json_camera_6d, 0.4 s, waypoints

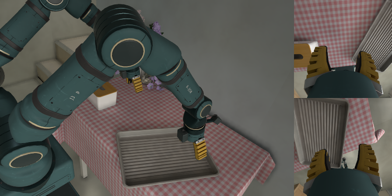R 158 172 771, 5 78 62, 48 53 -70, 66. L -61 -60 1056, 8 77 63, 49 53 -70, 66. Camera 779, 11 -81 -57
{"right": {"position": [0.158, 0.172, 0.771], "rotation": [0.873, -0.334, 0.355, 0.485, 0.528, -0.697], "gripper": 0.066}, "left": {"position": [-0.061, -0.060, 1.056], "rotation": [0.870, -0.363, 0.333, 0.486, 0.526, -0.698], "gripper": 0.066}}

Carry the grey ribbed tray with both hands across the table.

{"right": {"position": [0.163, 0.236, 0.817], "rotation": [0.937, -0.321, 0.138, 0.306, 0.562, -0.768], "gripper": 0.057}, "left": {"position": [-0.012, 0.042, 1.036], "rotation": [0.923, -0.375, 0.093, 0.306, 0.564, -0.767], "gripper": 0.057}}
